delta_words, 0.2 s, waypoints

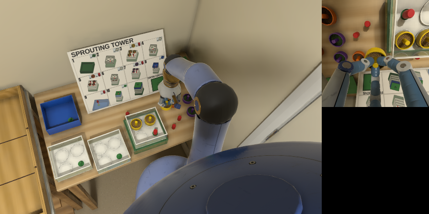R 103 910 550, 0 100 1, -98 0 21, 7, tips 0 -12 146, 11 6 146, -9 5 147. Base. Camera 1047, 7 86 50, 100 -9 0

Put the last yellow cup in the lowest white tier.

R left 31 up 5 near 42 tipnear 1 ccw 1 close 7t500507497i489494494m510494494 B500500500
